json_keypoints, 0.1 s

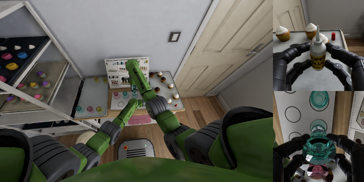R 566 -29 158, 1 -2 -100, 100 0 1, 26, tips 19 -21 146, 18 21 146, -18 22 146, -18 -21 146. L 458 -255 68, 14 -96 -25, -99 -12 -13, 22, tips 18 18 147, 18 -20 146, -18 -20 147, -18 19 147. Base. Camera 104 -7 813, 54 -5 -84, -9 -100 0
{"right": {"points": [565.4, -27.4, 278.2, 543.5, -29.3, 158.0, 589.5, -29.3, 158.4], "thumb": [18.9, -21.1, 145.6], "index": [18.4, 20.9, 145.6], "middle": [-18.4, 22.2, 146.0], "ring": [-18.4, -21.4, 145.8]}, "left": {"points": [440.3, -139.9, 98.0, 437.0, -257.2, 65.1, 478.4, -252.3, 70.4], "thumb": [18.4, 17.6, 146.8], "index": [18.4, -20.4, 146.5], "middle": [-18.4, -19.8, 146.8], "ring": [-18.4, 18.9, 146.7]}, "base": [0.0, 0.0, 0.000]}

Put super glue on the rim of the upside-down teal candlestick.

{"right": {"points": [563.5, -27.4, 266.4, 549.1, -29.1, 146.2, 580.2, -29.1, 146.5], "thumb": [18.1, -10.2, 141.9], "index": [20.4, 5.9, 140.6], "middle": [-16.4, 2.2, 139.0], "ring": [-16.4, -1.4, 137.8]}, "left": {"points": [440.4, -144.0, 82.4, 443.8, -260.7, 51.3, 470.8, -257.1, 52.5], "thumb": [18.4, 13.4, 145.6], "index": [18.4, -13.7, 144.7], "middle": [-18.4, -12.2, 144.7], "ring": [-18.4, 11.8, 144.7]}, "base": [0.1, 0.0, 0.000]}
